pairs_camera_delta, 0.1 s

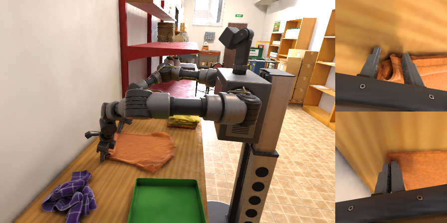R -316 125 1290, -40 90 17, 91 41 0, 4. L -326 227 1028, -26 79 55, 12 -54 83, 39. Base. Camera 1414, 4 -93 -36

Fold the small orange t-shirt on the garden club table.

R: position x=-2 y=+1 z=+0 rotation rx=+0.0 ry=+0.0 rz=-0.1 grip=-3 | L: position x=+1 y=+7 z=+3 rotation rx=+0.5 ry=+0.2 rz=-0.5 grip=-6 | base forward=+0 left=+0 turn_left=+0.0
